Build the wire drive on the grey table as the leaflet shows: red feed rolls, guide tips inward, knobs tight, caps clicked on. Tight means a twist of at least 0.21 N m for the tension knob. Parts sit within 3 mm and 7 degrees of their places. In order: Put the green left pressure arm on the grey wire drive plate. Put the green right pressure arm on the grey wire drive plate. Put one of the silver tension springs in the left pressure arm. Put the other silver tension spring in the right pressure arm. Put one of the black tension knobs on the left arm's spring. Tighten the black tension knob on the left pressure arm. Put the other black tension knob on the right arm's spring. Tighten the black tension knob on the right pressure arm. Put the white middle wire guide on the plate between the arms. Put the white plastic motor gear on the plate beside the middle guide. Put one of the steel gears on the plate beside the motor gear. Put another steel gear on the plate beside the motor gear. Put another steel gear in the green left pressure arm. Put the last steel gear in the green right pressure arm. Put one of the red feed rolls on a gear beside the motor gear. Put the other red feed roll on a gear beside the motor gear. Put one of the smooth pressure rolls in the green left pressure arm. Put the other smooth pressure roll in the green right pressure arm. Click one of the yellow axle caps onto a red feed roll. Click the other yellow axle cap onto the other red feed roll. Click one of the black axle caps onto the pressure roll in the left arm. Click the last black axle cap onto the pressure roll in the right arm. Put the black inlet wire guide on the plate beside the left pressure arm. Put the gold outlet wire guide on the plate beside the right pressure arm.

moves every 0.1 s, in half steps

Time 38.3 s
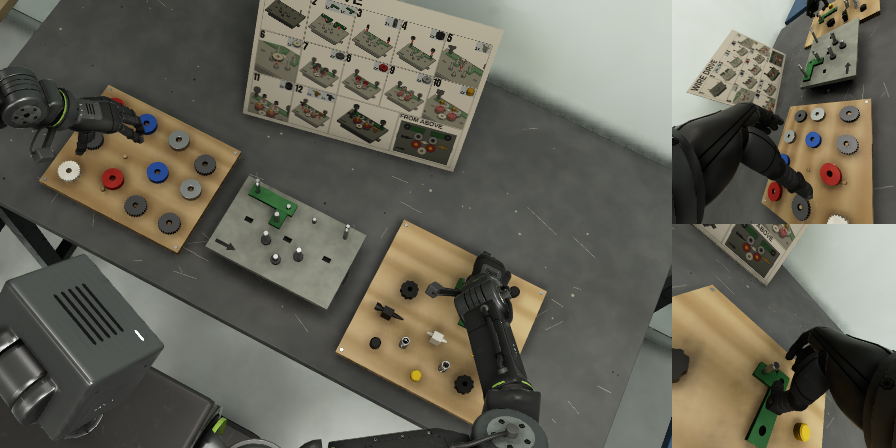C568 R588840355501600499544500590021t514516590i514563591m505537562r491534555l482533550e572754272 L430812404500600500405500470081t513510603i518411604m503410605r489410602l476412586e344752362

hold
hold
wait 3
R497498499
R496498499
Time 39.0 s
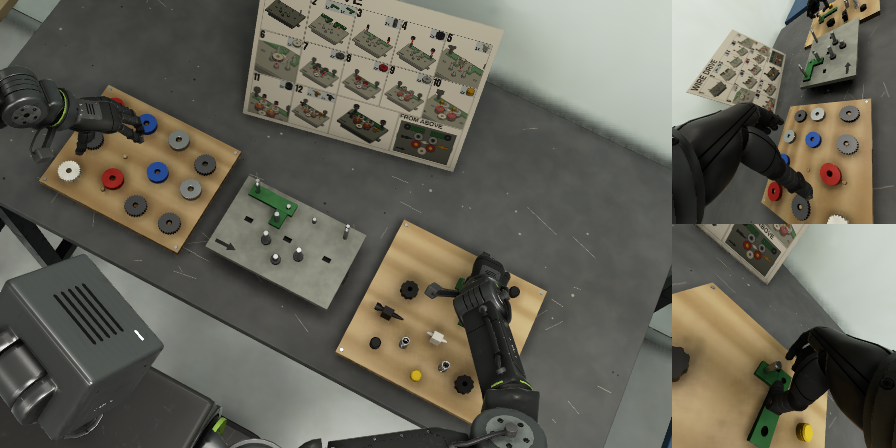C568 R588841355501600500544500590021t514516590i514563591m505537562r491534555l482533550e572755272 L430812404500600500405500470081t513510603i518411604m503410605r489410602l476412586e344752362

hold
hold
hold
R499500498
R499504498
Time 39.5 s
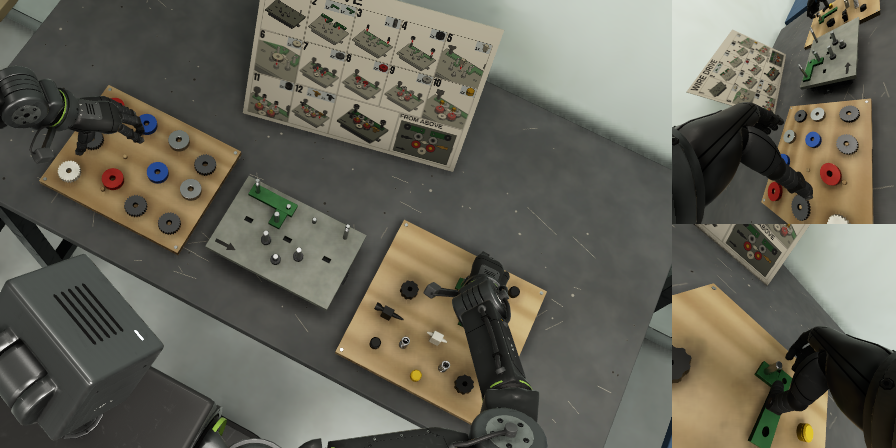C568 R587841355501600500544500590021t514516590i514563591m505537562r491534555l482533550e572755272 L430812404500600500405500470081t513510603i518411604m503410605r489410602l476412586e344752362

R497510499
R497512499
R497514499
R497514499500502500500
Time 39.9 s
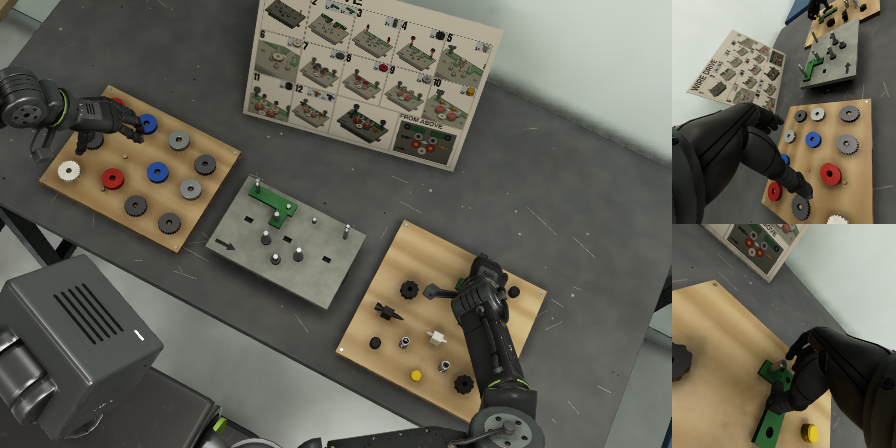C568 R587843355501600500544500590021t514516590i514563591m505537562r491534555l482533550e571756273 L430812404500600500405500470081t513510603i518411604m503410605r489410602l476412586e344752362

R497514499
R497512499
R499512498
R499514498
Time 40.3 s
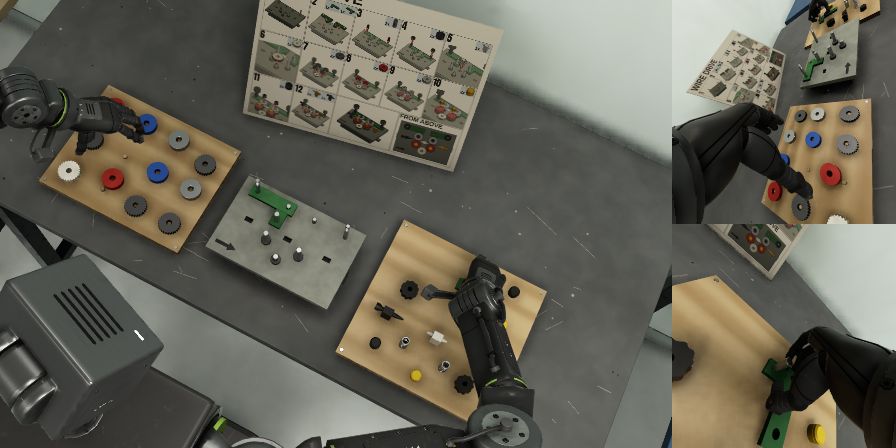C568 R587846356501600499544500590021t514516590i514563591m505537562r491534555l482533550e571757274 L430812404500600500405500470081t513510603i518411604m503410605r489410602l476412586e344752362

R499514496
R499514498
R499512498
R499512498
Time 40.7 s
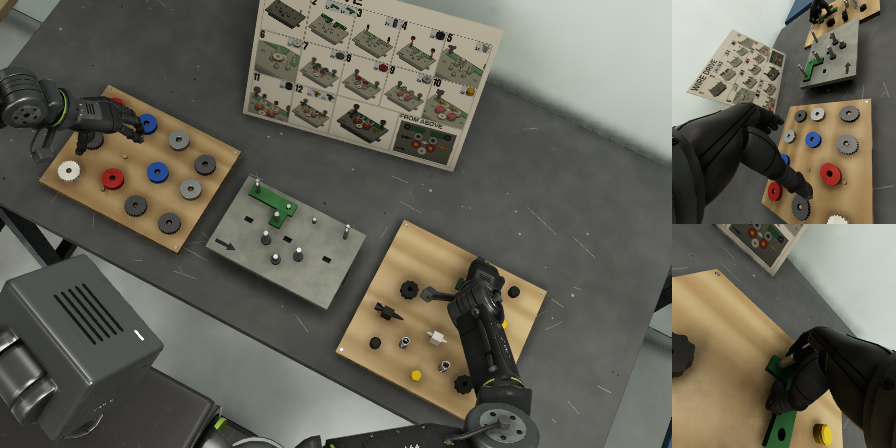C568 R587848355501600499544500590021t514516590i514563591m505537562r491534555l482533550e571759275 L430812404500600500405500470081t513510603i518411604m503410605r489410602l476412586e344752362

R499512498
hold
R499498498
Ri500500502
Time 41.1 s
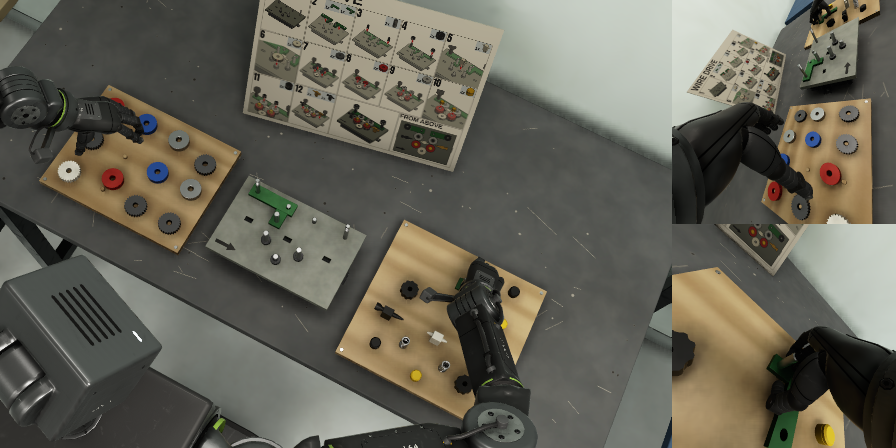C568 R587849355501600500544500590021t514516590i514563590m505537562r491534555l482533550e570760275 L430812404500600500405500470081t513510603i518411604m503410605r489410602l476412586e344752362

R499498498
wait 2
Ri499501501
Rt500503500i500497500
Rt501508500i501492500
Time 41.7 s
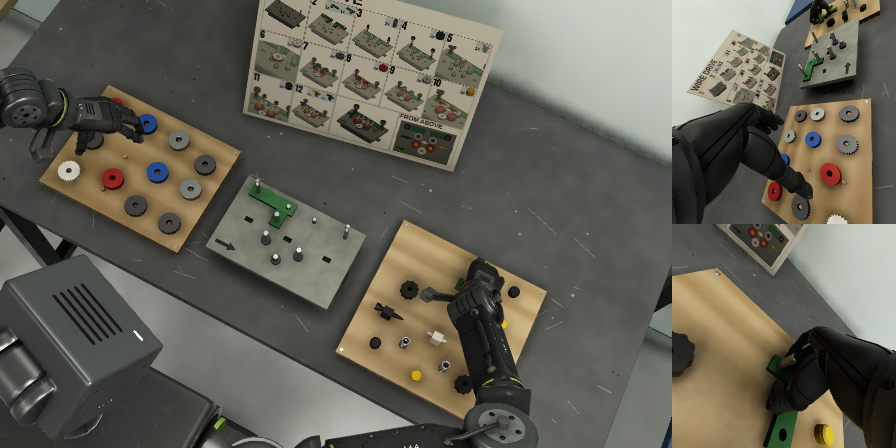C568 R587848356501600500544500590020t514517590i514562592m505537562r491534555l482533550e571759275 L430812404500600500405500470081t513510603i518411604m503410605r489410602l476412586e344752362

Rt500505500i500498499
Rt500504499i501496499m500500499r500500499l501500499
Rt500507497i501493497m500500497r500500497l501500498
Rt501510496i502490496
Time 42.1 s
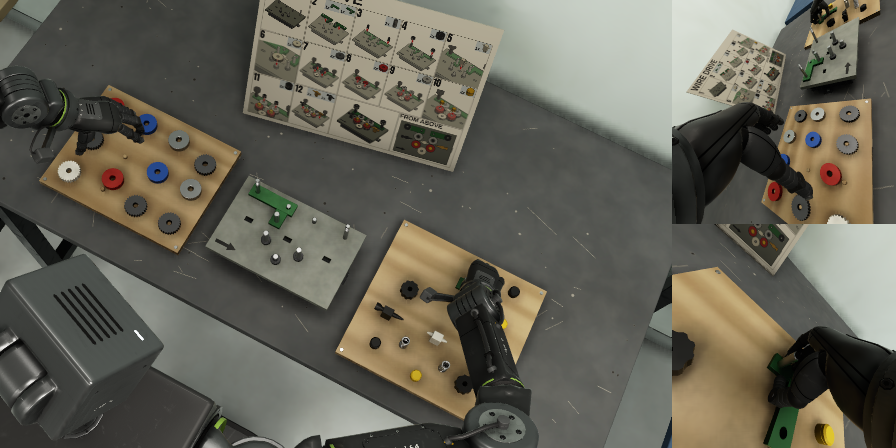C568 R587849355501600499544500590010t514524589i515555590m505537561r491534554l482533549e571759275 L430812404500600500405500470081t513510603i518411604m503410605r489410602l476412586e344752362

Ri501491497m500500497l501500498
Rt501510497i501490497m500500497r500500498l501500498
R497498499i502490496r500500498
Rt501511496i502489496m500500497r500500498l500500498
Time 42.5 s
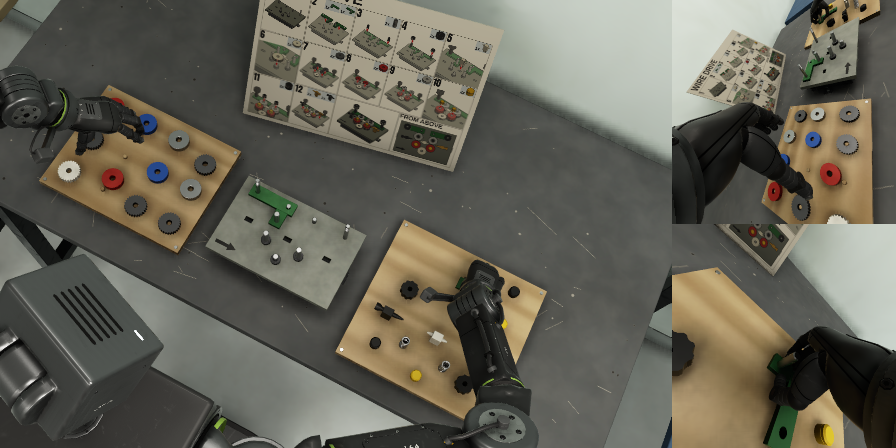C568 R587849355501600499544500590009t514524590i515555591m505537557r492534551l483533547e571759275 L430812404500600500405500470081t513510603i518411604m503410605r489410602l476412586e344752362

Ri502488495r500500498l500500498
hold
Rm500500498r500501498l500501498
hold
hold
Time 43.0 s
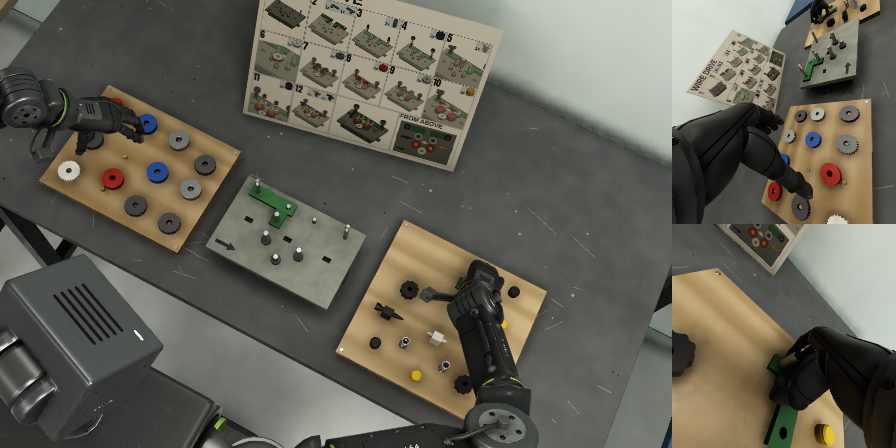C568 R587848355501600499544500590008t514524590i515555591m505537554r492535548l482534544e571759275 L430812404500600500405500470081t513510603i518411604m503410605r489410602l476412586e344752362

R499486498t502511495m500501499r500501499l500501499
R497468499500498500500
R494440500500484500500
R485418500499468498500
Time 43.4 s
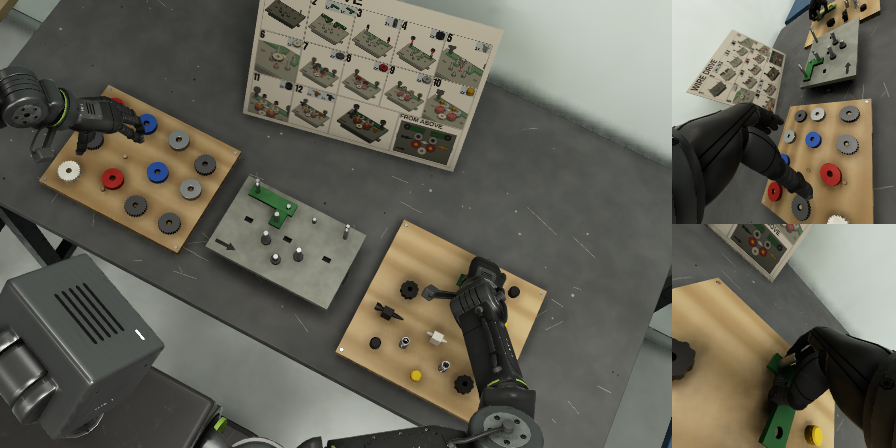C568 R587843356501600499541500591009t515524591i515554591m505538553r492535548l482535543e571757273 L430812404500600500405500470081t513510603i518411604m503410605r489410602l476412586e344752362

R472404505499456498500e508448472
R456398512499452498500
R435406519500450500500
R417416522498450501500
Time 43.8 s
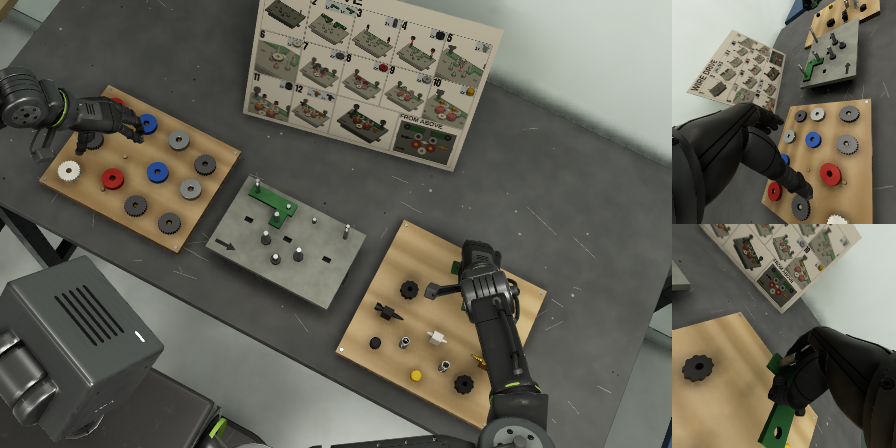C568 R579827358503600500515500599009t515524591i515554591m505538553r492535548l482535543e572749269 L430812404500600500405500470081t513510603i518411604m503410605r489410602l476412586e344753361

R403430526498448501500
R396442529498448501500
R390456531500448500500e496484535
R386466532500450500500e494482542
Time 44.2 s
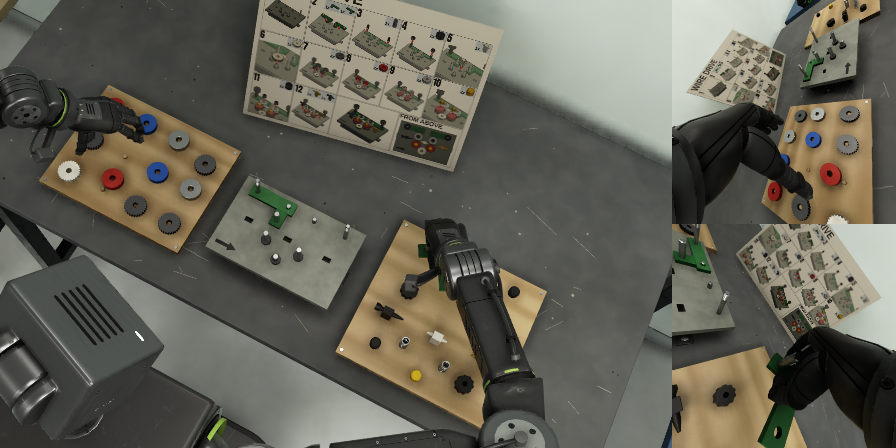C568 R563818363503600500486501599009t515524591i515554591m505538553r492535548l482535543e572745271 L430812404500600500405500470081t513510603i518411604m503410605r489410602l476412586e344753362

R384474530500450500500
R382480531500450500500
R382486533500450500500
R384492532500450500500
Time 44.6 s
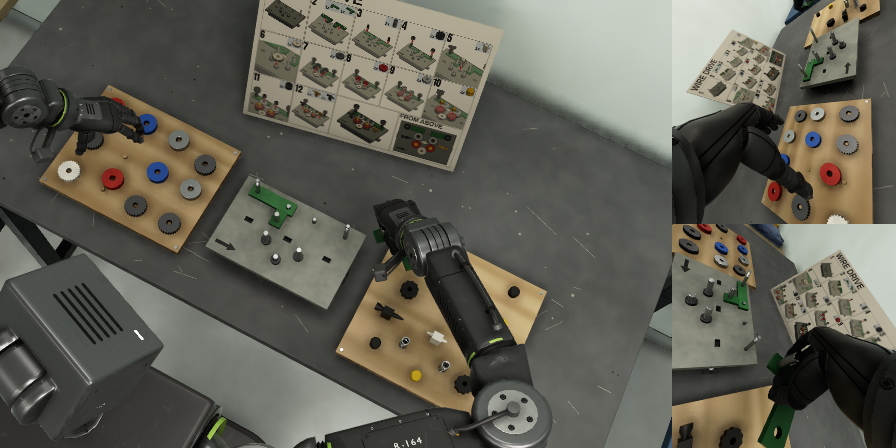C568 R544815369504600500459501591009t515524591i515554591m505538553r492535548l482535543e571744279 L430812404500600500405500470081t513510603i518411604m503410605r489410602l476412586e344752362

R388496531500450500500e481506567
R393500527500450500500e478510570
R403502524502450499500t499512494r500501499e477516566
R412506521500450500500e476520562
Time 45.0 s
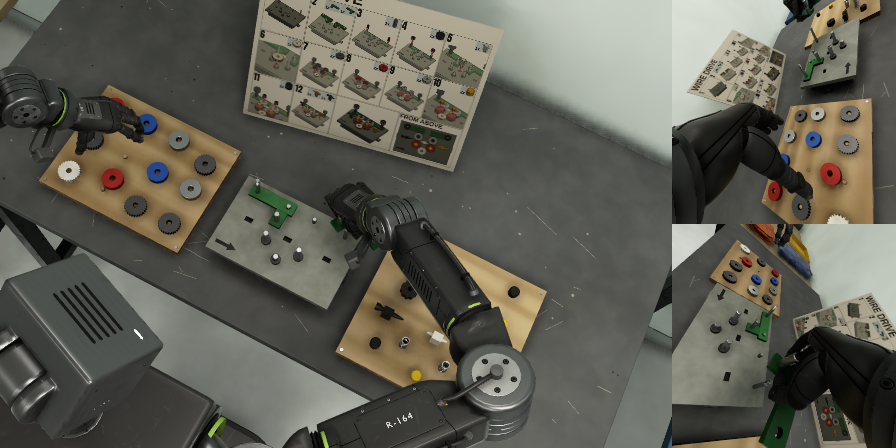C568 R529815373504600501438502578009t515524591i515554591m505538553r492536547l482535543e567745291 L430812404500600500405500469081t513510603i518411604m503410605r489410602l476412586e344752362

R424512518501450502500e474528558
R438516515501450502500
R457524509503450501500
R474528504503454501500
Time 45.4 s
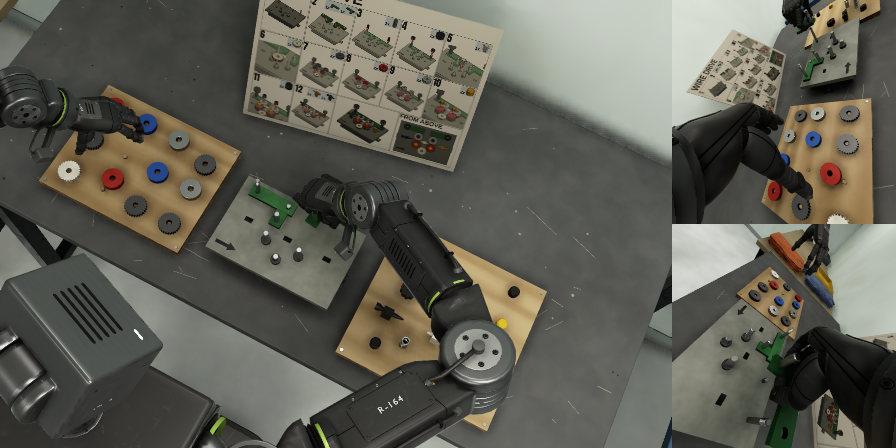C568 R517819376503600502416502554009t513524590i514555592m505538553r492536547l482535543e563750299 L430812404500600500405500470081t513510603i518411604m503410605r489410602l476412586e344753361

R487528500502468499500
R496522499502482499500
R499516498
R499510498
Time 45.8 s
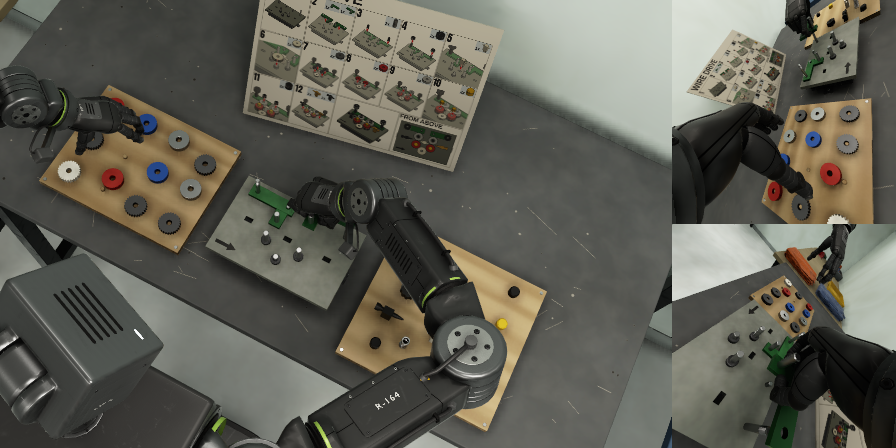C568 R516823377503600503410501544009t513524590i514555592m505538553r492536547l482535543e562755302 L430812404500600500405500470081t513510603i518411604m503410605r489410602l476412586e344753361

hold
hold
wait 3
R501498496499502503500
R502498493497504505500t502511495
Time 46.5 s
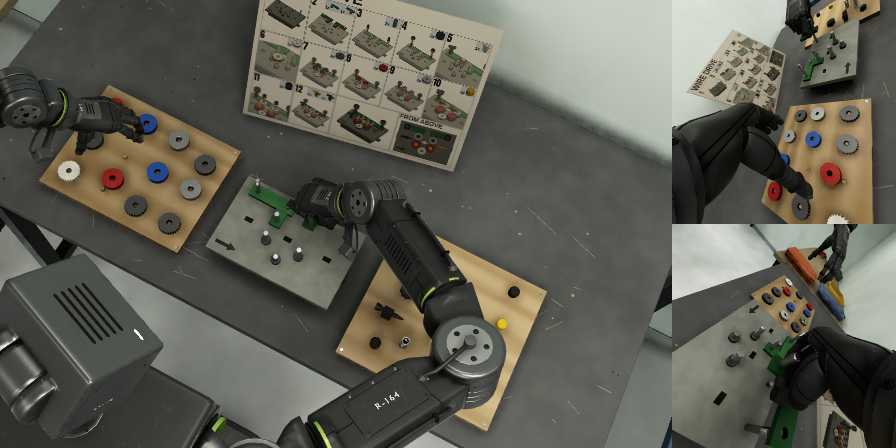C568 R516823377503600504411501545009t513524590i514555592m505538553r492536547l482535543e562755302 L430812404500600500405500470081t513510603i518411604m503410605r489410602l476412586e344753361

R504500492495504506500
R503504495
R501508496
R501508497
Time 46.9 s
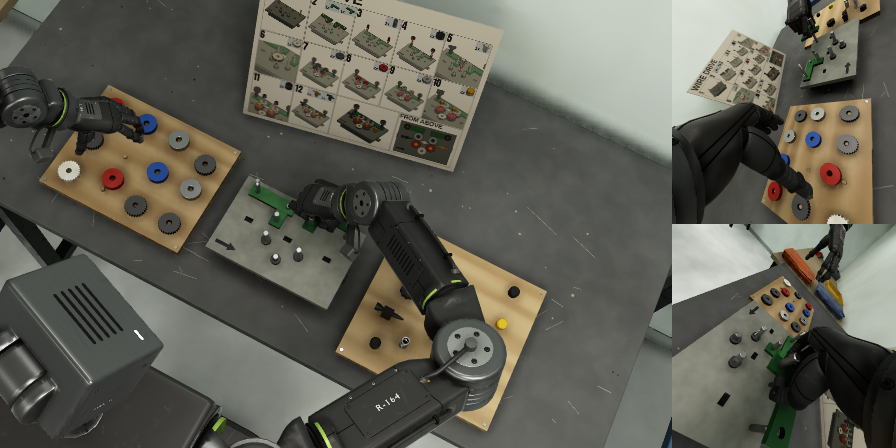C568 R516824376501600501411500546009t514524591i515554592m505538553r492536547l482535543e562756301 L430812404500600500405500470081t513510603i518411604m503410605r489410602l476412586e344753361

hold
R501502497
hold
hold
